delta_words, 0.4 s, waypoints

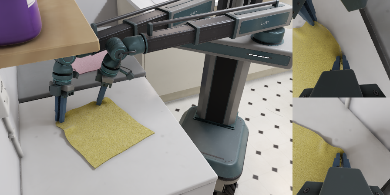R -315 658 735, -15 94 -32, -90 -1 43, 8. L -186 658 840, -35 94 -4, -12 -1 99, 7. Camera 675, 0 61 80, 100 0 0

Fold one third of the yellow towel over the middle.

R down 1 near 1 tipaway 0 close 5 L down 1 near 1 tipaway 0 close 5
